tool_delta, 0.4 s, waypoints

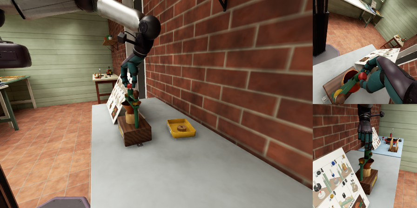R -116 103 605, 0 100 0, -75 0 66, 20, tips 13 28 124, 23 64 125, 6 63 124, -10 43 56, -22 42 51. Base. Camera 348, 0 31 95, 100 2 0

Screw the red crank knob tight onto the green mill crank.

R499498501500500620485t508520494i498487496m500493497r500500500l500500500 B500500500
